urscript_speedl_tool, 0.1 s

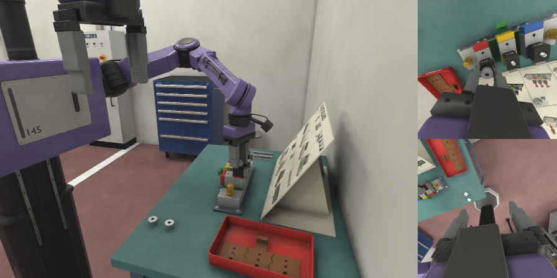R -138 44 369, 0 100 0, -47 0 -88, 94. L 87 341 709, 0 100 0, 73 0 68, 34. Base. Camera 468, -1 35 94, 100 2 0

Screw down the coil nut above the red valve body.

speedl(in_tool([0.000, 0.000, 0.000, 0.00, 0.00, 0.00]), a=5) # right
rq_move(0) # right
speedl(in_tool([-0.002, 0.001, -0.004, 0.00, 0.00, -1.98]), a=5) # left
rq_move(147) # left
set_base([0.000, 0.000, 0.00])
